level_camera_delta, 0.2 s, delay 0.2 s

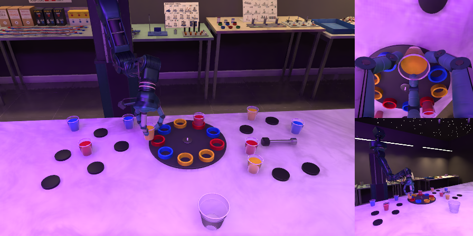R -111 579 829, -1 100 -1, 16 1 99, 43, tips 0 -30 152, 26 15 152, -26 15 152. Base. Camera 671, 0 54 84, 100 0 0

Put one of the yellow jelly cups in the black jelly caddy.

R563500573500478499485t500511496i486492494m512492495 B500500500
